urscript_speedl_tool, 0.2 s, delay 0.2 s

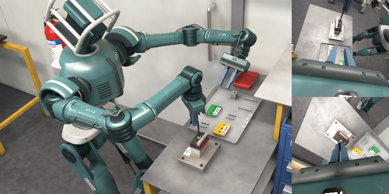R 69 926 1042, 0 100 0, -31 0 95, 5. L 212 895 1216, -51 70 -50, -76 -10 64, 24. Base. Camera 1117, -7 60 80, 99 12 0

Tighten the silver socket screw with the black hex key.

speedl(in_tool([-0.001, 0.028, 0.000, -0.02, 0.01, 1.71]), a=5) # right
rq_move(253) # right
speedl(in_tool([0.000, 0.000, 0.000, 0.00, 0.00, 0.00]), a=5) # left
rq_move(200) # left
set_base([0.000, 0.000, 0.00])
